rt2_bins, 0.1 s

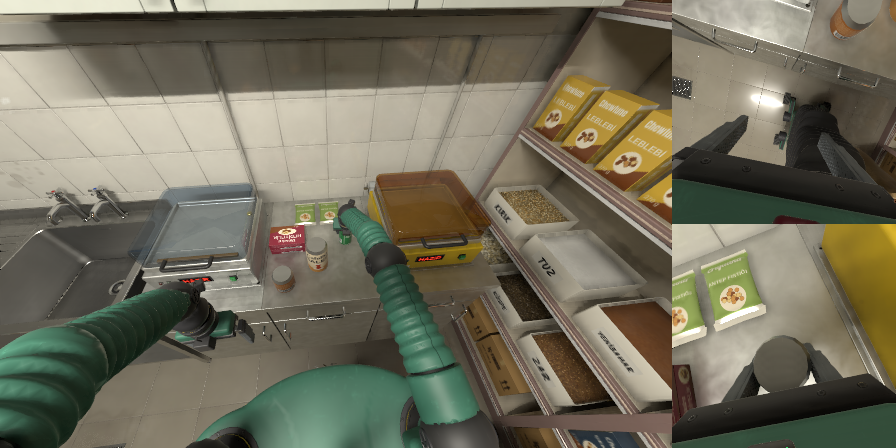R 767 -152 63, 42 -7 -91, -17 -99 0, 61. L 307 250 233, 0 0 -100, 0 -100 0, 110. Camera 113 -11 885, 65 -9 -75, -14 -99 0

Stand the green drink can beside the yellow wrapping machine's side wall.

0 128 128 128 128 128 128 153 128 128 128 128 128 128 0
